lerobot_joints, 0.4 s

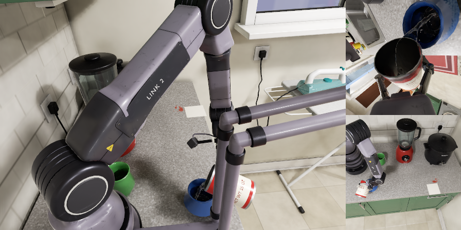R joints 51 52 115 -37 52 81, 114 -290 121, -67 7 -74, 73 -11 -68, 71. Camera -241 -148 610, 82 -4 -57, -8 -100 -5
{"j1.pos": 50.9, "j2.pos": 52.5, "j3.pos": 115.3, "j4.pos": -37.5, "j5.pos": 51.8, "j6.pos": 81.2, "grip.pos": 78}

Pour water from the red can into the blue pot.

{"j1.pos": 49.6, "j2.pos": 52.4, "j3.pos": 116.1, "j4.pos": -39.9, "j5.pos": 52.2, "j6.pos": 86.1, "grip.pos": 67}
